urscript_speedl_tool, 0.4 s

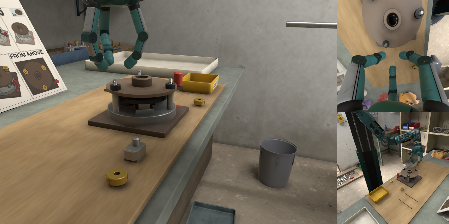R -98 84 515, 0 100 -1, 47 -1 -88, 37, tips 0 -27 153, 23 13 153, -23 13 153. Base. Camera 237, 1 34 94, 100 -2 0

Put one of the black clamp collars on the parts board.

speedl(in_tool([0.019, -0.063, 0.025, 0.00, -0.01, 0.08]), a=5)
rq_move(190)
set_thumb([0.000, 0.000, 0.000])
set_index([0.000, 0.000, 0.000])
set_middle([0.000, 0.000, 0.000])
set_base([0.000, 0.000, 0.000])
